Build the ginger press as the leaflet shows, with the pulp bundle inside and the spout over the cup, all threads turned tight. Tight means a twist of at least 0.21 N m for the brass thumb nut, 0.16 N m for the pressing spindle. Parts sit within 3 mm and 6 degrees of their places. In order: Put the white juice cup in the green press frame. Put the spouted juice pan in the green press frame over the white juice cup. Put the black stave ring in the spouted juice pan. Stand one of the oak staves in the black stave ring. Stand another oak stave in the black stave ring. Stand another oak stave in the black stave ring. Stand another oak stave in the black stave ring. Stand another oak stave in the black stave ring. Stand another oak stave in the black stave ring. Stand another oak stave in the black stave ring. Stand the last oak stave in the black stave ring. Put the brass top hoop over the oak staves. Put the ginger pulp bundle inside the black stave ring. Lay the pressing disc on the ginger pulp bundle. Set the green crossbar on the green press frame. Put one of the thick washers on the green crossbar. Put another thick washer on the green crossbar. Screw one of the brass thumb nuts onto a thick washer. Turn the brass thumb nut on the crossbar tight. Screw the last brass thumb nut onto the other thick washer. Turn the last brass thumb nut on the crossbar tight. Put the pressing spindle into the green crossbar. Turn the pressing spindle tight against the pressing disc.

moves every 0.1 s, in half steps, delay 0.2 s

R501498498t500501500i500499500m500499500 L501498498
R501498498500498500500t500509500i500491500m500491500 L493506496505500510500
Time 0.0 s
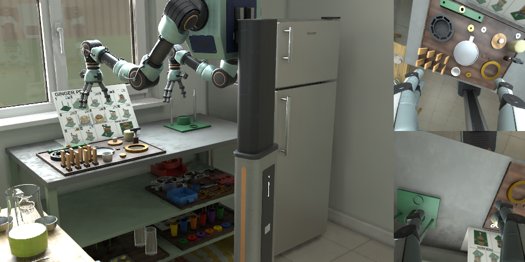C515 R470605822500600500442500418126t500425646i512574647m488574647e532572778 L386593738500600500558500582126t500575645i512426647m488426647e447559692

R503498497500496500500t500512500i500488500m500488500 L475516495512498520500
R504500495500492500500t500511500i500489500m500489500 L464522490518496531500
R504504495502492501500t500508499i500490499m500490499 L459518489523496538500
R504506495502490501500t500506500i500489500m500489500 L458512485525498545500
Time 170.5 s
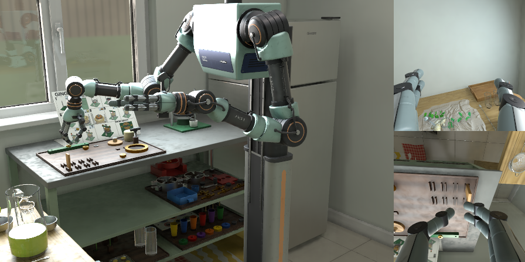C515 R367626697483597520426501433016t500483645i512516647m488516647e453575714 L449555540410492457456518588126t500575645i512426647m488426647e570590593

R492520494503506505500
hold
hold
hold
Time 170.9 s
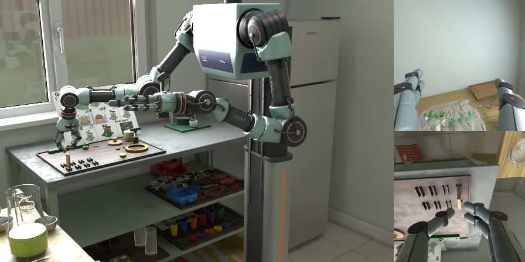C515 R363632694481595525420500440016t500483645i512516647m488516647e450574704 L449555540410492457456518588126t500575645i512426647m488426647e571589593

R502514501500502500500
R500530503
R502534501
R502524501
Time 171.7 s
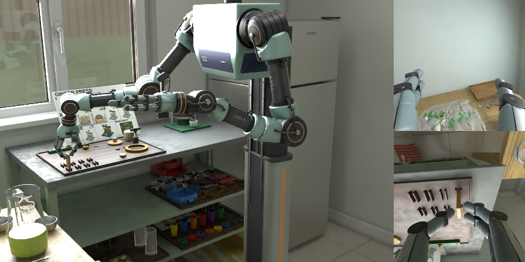C515 R363639694482595525420500440016t500483645i512516647m488516647e449573703 L449555540410492457456518588126t500575645i512426647m488426647e571589593

Rt500504501i500495500m500495500
Ri500494500
Rt500505500i500494500m500494500
Rt500506500i500494500m500494500
Rt500506500i500494500m500494500
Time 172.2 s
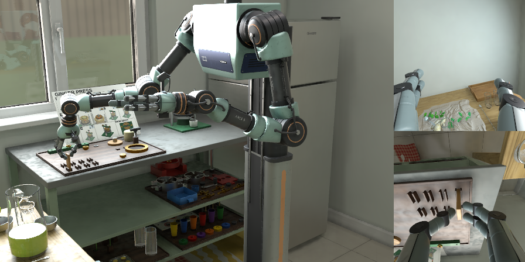C515 R363639694481595525420500440013t500484646i512514647m488514647e449573703 L449555540410492457456518588126t500575645i512426647m488426647e571589593

Rt500502499i500498499m500499499
Rt500509495i500493496m500493496
Rt500517491i500487493m500487494
Rt500522488i500483491m500483492
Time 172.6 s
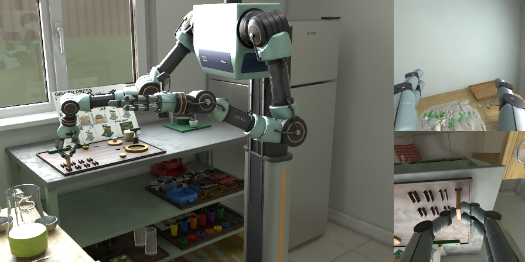C515 R363639694481595525420500440005t500488647i512509648m488510648e449573703 L449555540410491457456518588126t500575645i512426647m488426647e571589593

Ri500483492
hold
hold
R503486500
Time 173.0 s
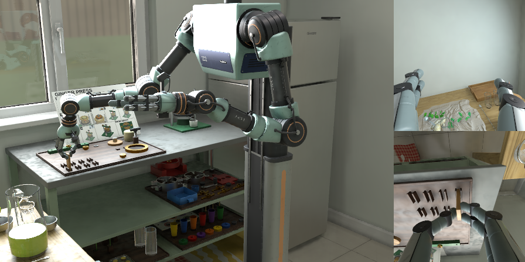C515 R363639694482595525420500440002t500489645i512508646m488509646e449573703 L449555540410492457456518588126t500575645i512426647m488426647e571589593

R502472501
R502456504500502500500
R505448512500504500500
R513444532499510502500
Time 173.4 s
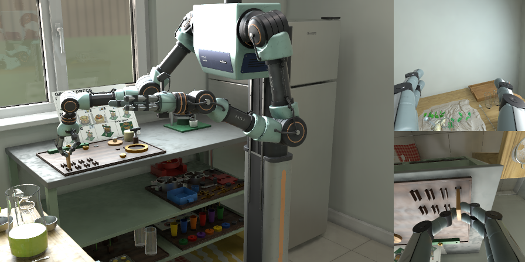C515 R363636694481595525420500440002t500489645i512508646m488509646e450573703 L449555540410492457456518588126t500575645i512426647m488426647e571589593

R520444556497516500500
R528452584498524499500
R533458606498530499500
R540468617500532497500
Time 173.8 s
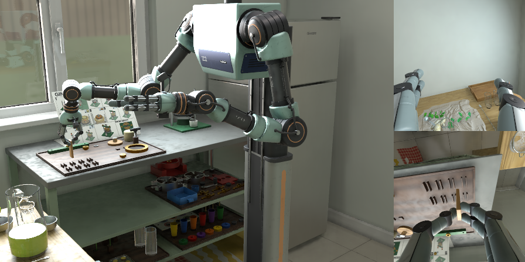C515 R365625702483595525415499447002t500489645i512508646m488509646e451574710 L449555540410491457456518588126t500575645i512426647m488426647e571589593

R541474619500532497500
R541478610501528498500
R535482595503524500500
R529486574504520498500
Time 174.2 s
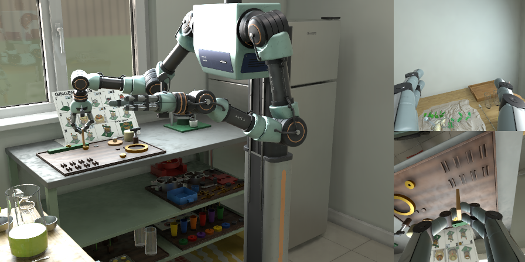C515 R373619725490596528406500467002t500489645i512508646m488509646e454571731 L449555540410491457456518588126t500575645i512426647m488426647e571589593

R520488554501514498500
R512492529501508498500
hold
hold
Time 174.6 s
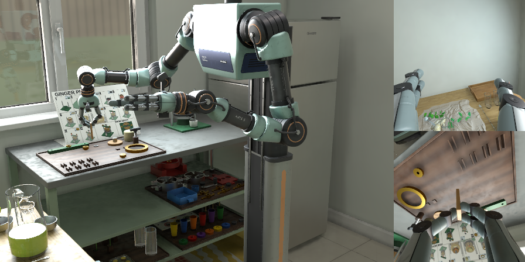C515 R378617740494595530402501479002t500489645i512508646m488509646e457565745 L449555540410491457456518588126t500575645i512426647m488426647e571589593

hold
R503496500 B500499497
B501497489
B501493476
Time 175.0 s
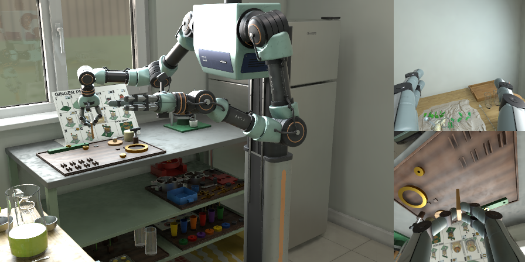C515 R378617740495595531402501480002t500489645i512508646m488509646e457564746 L449555540410492457456518588126t500575645i512426647m488426647e571590593

B501489462
B501485449
B502482440
B502479432
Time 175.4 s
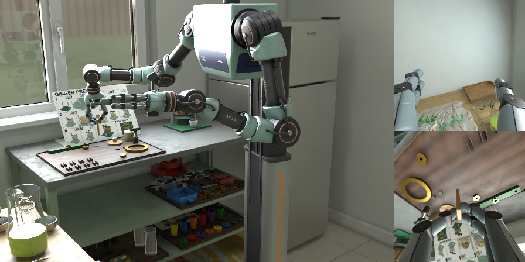C515 R384617755497595532401501487002t500489645i512508646m488509646e462564753 L439556550407492464463517591126t500575645i512426647m488426647e565589594

B502477424
B502476420
B502476418
B502477420
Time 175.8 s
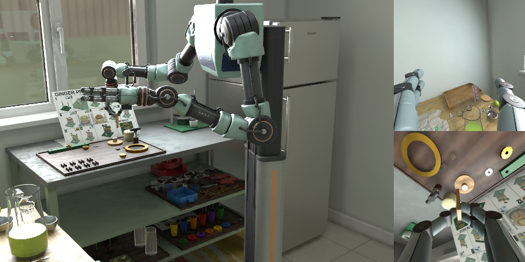C515 R398617787503595531400501504002t500489645i512508646m488509646e476564774 L418555576402492480479518596126t500575645i512426647m488426647e549590598

B502478424
B502479429
B502481437
B501484445
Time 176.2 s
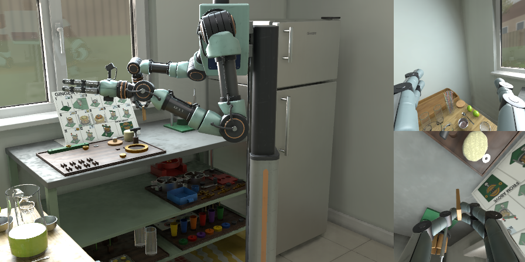C515 R430617830510595529404501529002t500489645i512508646m488509646e500564794 L396555621401491505504518598126t500575645i512426647m488426647e530590606

B501488457
B501491468
B501495482
hold
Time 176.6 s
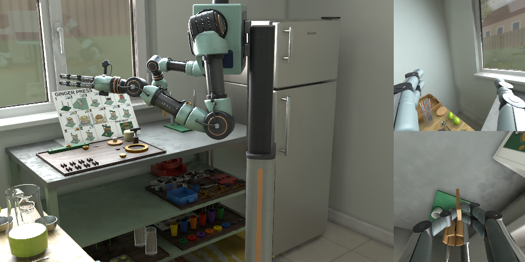C515 R454617850514595527410501543002t500489645i512508646m488509646e519564805 L389555648402491520518518597126t500575645i512426647m488426647e518589615

hold
hold
hold
hold
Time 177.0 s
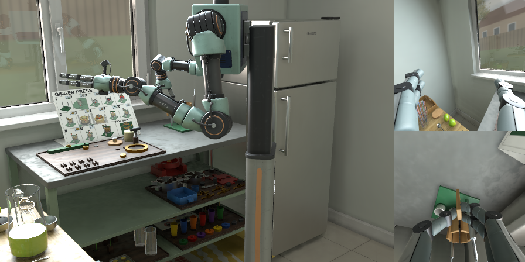C515 R457617851515595527411501545002t500489645i512508646m488509646e523564807 L388555651403492522520518596126t500575645i512426647m488426647e516589617

hold
hold
hold
hold
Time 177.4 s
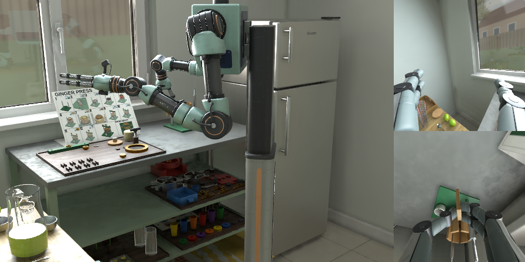C515 R457617852515595527411501545002t500489645i512508646m488509646e522564807 L388555651403491522520518596126t500575645i512426647m488426647e516590617

R532494511500508500500
R565494529500518500500
R595492549503528500500
R602492560503532500500
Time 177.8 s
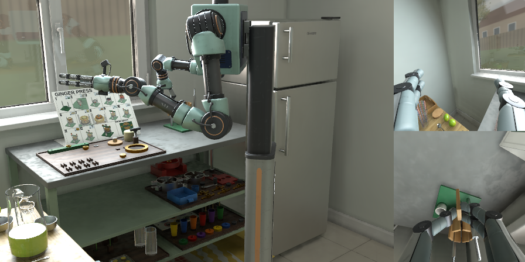C515 R460617853516595527412501548002t500489645i512508646m488509646e524563808 L388556651403492522520518596126t500575645i512426647m488426647e516590617

R594492574503536500500
R573496580502536504500
R546500570502532504500
R526506553502524504500
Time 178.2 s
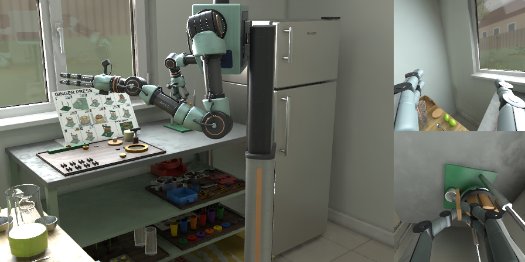C515 R479616867522595524426500567002t500489645i512508646m488509646e537549817 L389555651403491522520518596126t500575645i512426647m488426647e516589617

R510510532502516504500
R506514518502510504500
R503508505503504503500
hold
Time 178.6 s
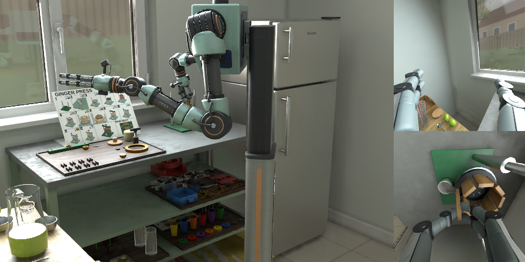C515 R484618877523595521437498578002t500489645i512508646m488509646e535547818 L388555651403492522520518596126t500575645i512426647m488426647e516590617

R503496497
hold
hold
R500502500501500498500
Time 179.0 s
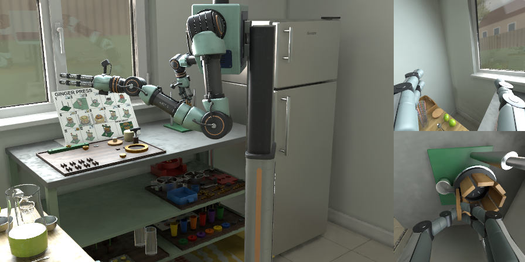C515 R484619878522595522438496579002t500489645i512508646m488509646e534548818 L388555651403491522520518596126t500575645i512426647m488426647e516589617

R497506503
R496508502501502498500t500520490
R497506500501502498500
R498506499
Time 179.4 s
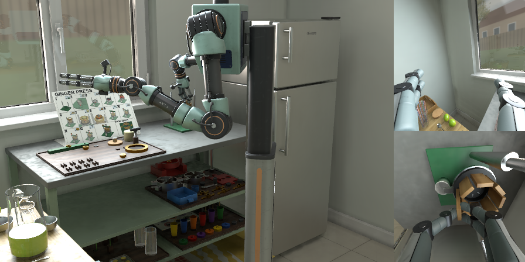C515 R484620878523595522438497579002t500489645i512508646m488509646e533550817 L388555651403492522520518596126t500575645i512426647m488426647e516590617

R501508498
R501510498
R501510498
R503510497
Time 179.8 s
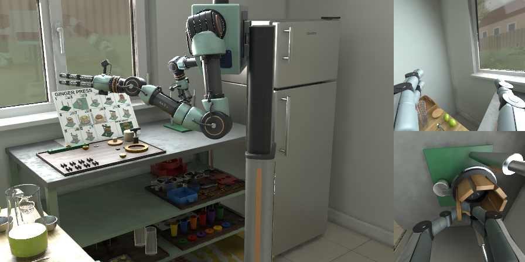C515 R483622879524595522439497579002t500489645i512508646m488509646e530552816 L388555651403492522520518596126t500575645i512426647m488426647e516590617

R503508497
R503508497
R501506498
hold
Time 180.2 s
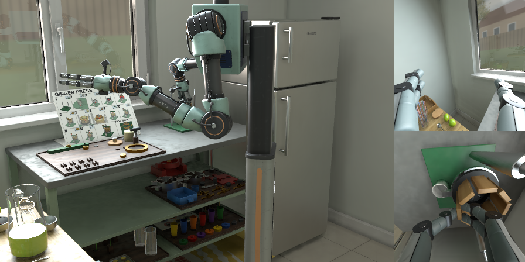C515 R483625879524595522439497579002t500489645i512508646m488509646e529553815 L388555651403492522520518596126t500575645i512426647m488426647e516590617

hold
R501498496t500519491i500484493
Rt500509496i500492497m500492497
Rt500499500i500501500m500501500
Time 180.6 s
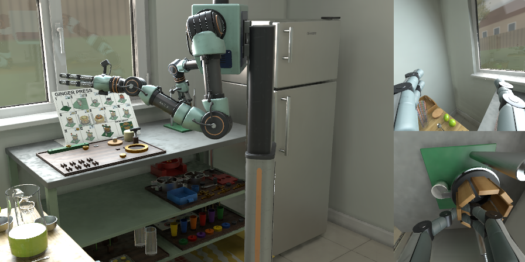C515 R483626879524595522439497579002t500489645i512508646m488509646e529554815 L388555651403492522520518596126t500575645i512426647m488426647e516590617

Rt500498500i500502500m500502500
Rt500498500i500503500m500503500
Rt500497500i500503500m500504500
Ri500503500
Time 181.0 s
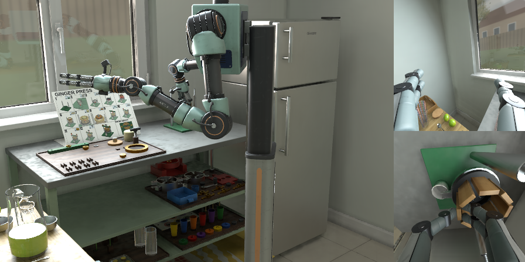C515 R483626879524595522439496579007t500487645i512511647m488511647e529554815 L388555651403491522520518596126t500575645i512426647m488426647e516589617

Ri500503500m500503500
hold
Rt500499500i500502500
Ri500501500
R501482498t500491500i500509500m500509500
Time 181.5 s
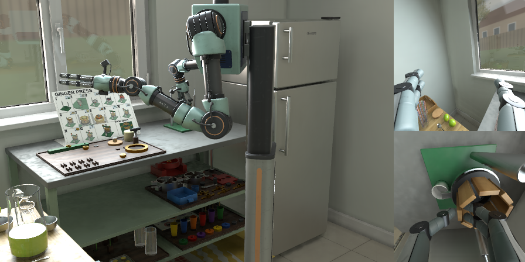C515 R483626879524595522439497579013t500484646i512514647m488515647e529554815 L388555651403491522520518596126t500575645i512426647m488426647e516590617

R501458498t500483500i500517500m500517500
R502442491500502500500t500476500i500524500m500524500
R501442483t500474500i500527500m500527500
R498452465500506500500t500473500i500528500m500528500
R495462441500510500500t500474499i500528499m500528499
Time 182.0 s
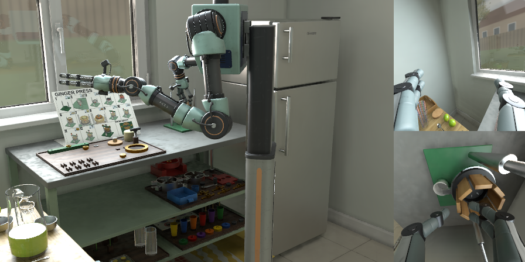C515 R483619878524595523439496579043t500469646i512529647m488529647e531550817 L388555651403491522520518596126t500575645i512426647m488426647e516589617

R487478416497512500500t500483499m500520499
R479494401497512500500t500489499i500511499
R470510393496510502500t500495500
R464518391495506503500m500501500
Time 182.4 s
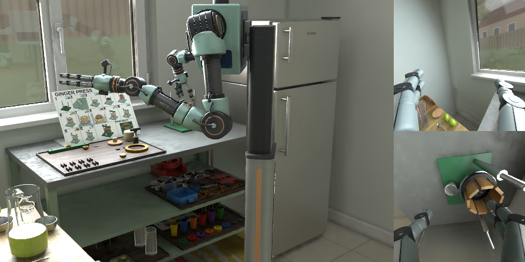C515 R482612868525595521444496583106t500438646i512561647m488562647e537545820 L388555651403491522520518596126t500575645i512426647m488426647e516589617

R460522393493506505500
R460524398495506506500
R457526399494504508500
R457528399495504509500
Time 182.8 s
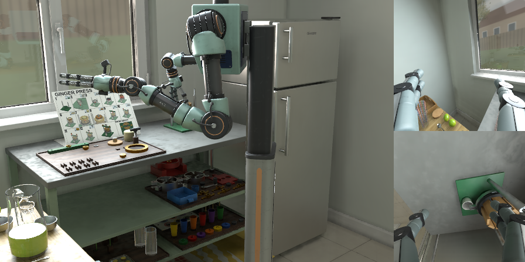C515 R474616846524596517448498586115t500433645i512565647m488565646e537553815 L388555651403492522520518596126t500575645i512426647m488426647e516590617

R457528396495506509500
R459528400495508509500
R457528399495508509500
R456528397495508509500
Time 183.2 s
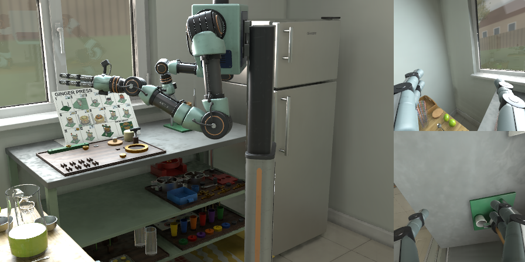C515 R465622825519597513452498588115t500433646i512565647m488565646e532568804 L388555651403492522520518596126t500575645i512426647m488426647e516590617

R456526397495510509500
R456528397494510510500
R456528397494510510500
R456528400495510509500
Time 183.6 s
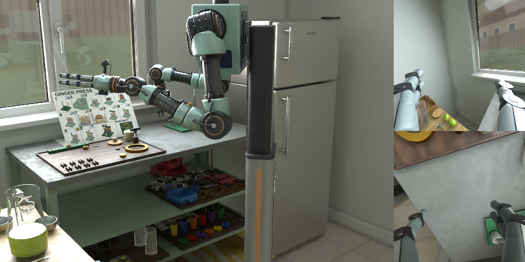C515 R456628805514599508457498590115t500433646i512565647m488565646e526580787 L388555651403492522520518596126t500575645i512426647m488426647e516590617

R452528402495510509500
R448528406495508509500
R441530411496506507500
R435534419496504507500
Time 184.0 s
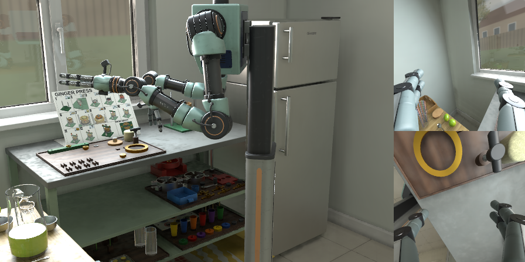C515 R446634784508600504464499593115t500433646i512565647m488565646e519588768 L388555651403492522520518596126t500575645i512426647m488426647e516590617

R432536435498502509500
R437536460499500507500
R450534481498498506500
R467530496
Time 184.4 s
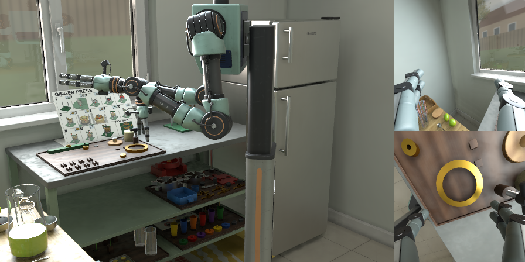C515 R432641768503600501467500595115t500433646i512565647m488565646e509588751 L388555651403492522520518596126t500575645i512426647m488426647e516590617

R485522503
R496510502
hold
hold
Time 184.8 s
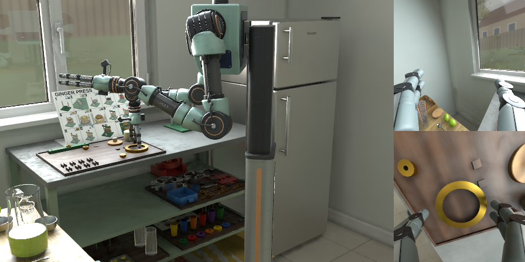C515 R424648765501600500467500594115t500433646i512565647m488565646e502587750 L388555651403492522520518596126t500575645i512426647m488426647e516590617

R503500500
R503512503500502500500
R503524505
R502526504
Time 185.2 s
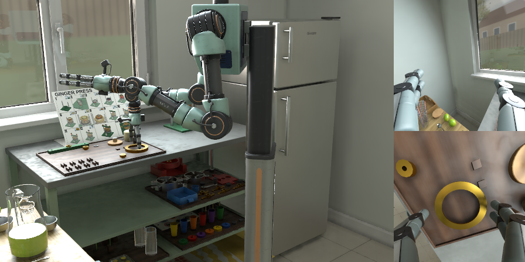C515 R424648765500600500467500594115t500433646i512565647m488565646e502587750 L388555651403491522520518596126t500575645i512426647m488426647e516589617

R500520503
R502512501
R503504500
R503500500
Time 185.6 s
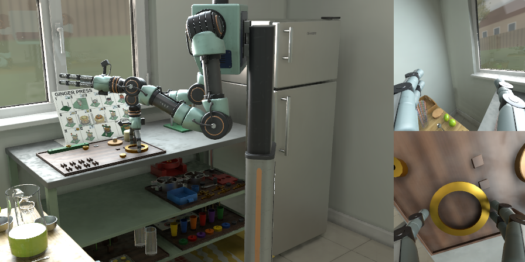C515 R424653766500600500467500595115t500433646i512565647m488565646e502586751 L388555651403492522520518596126t500575645i512426647m488426647e516590617

Rt500505500i500496500m500495500
Rt500506500i500490500m500490500
Ri500495500m500495500
Rt500499500i500501500m500499500
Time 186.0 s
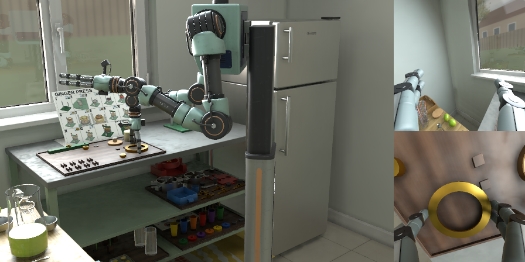C515 R424654766500600500467500595110t500436646i512563647m488563647e502586751 L388555651403491522520518596126t500575645i512426647m488426647e516589617

Rt500508502i500496501m500495501
Rt500516503i500489502m500488502
Rt500523502i500483502m500483502
hold
Rt500522501i500482501m500482501
hold
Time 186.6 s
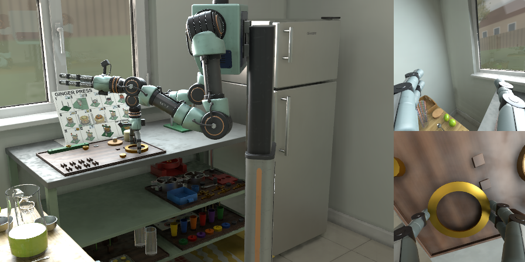C515 R424654766500600500467500595105t500438646i512560647m488560647e502586751 L388555651403491522520518596126t500575645i512426647m488426647e516589617

hold
Ri500483501
hold
hold
R502500501
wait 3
R503488500
R506472500
R514452499
R527436499500502500500
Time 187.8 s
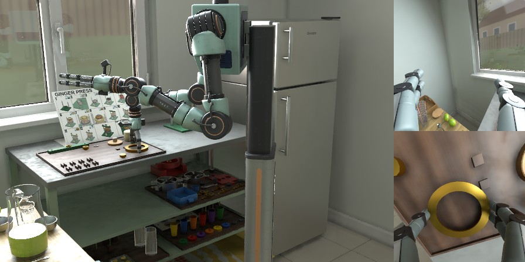C515 R424653766500600500467500595104t500438646i512559647m488559647e502586751 L388555651403492522520518596126t500575645i512426647m488426647e516590617

R544428513
R557432532500504497500
R564438564501506496500
R559444592501506496500
